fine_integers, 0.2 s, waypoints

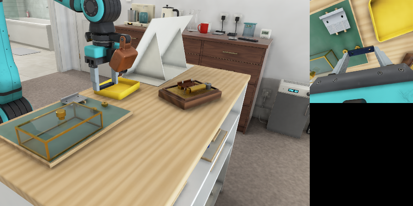R 623 -14 84, 0 0 -100, 14 99 0, 71. Camera 1044 -549 334, -38 82 -42, 90 44 5
62261,-1421,8419,2161,31316,68,7106

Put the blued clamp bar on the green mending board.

58862,-5997,4526,1202,31382,-63,6406
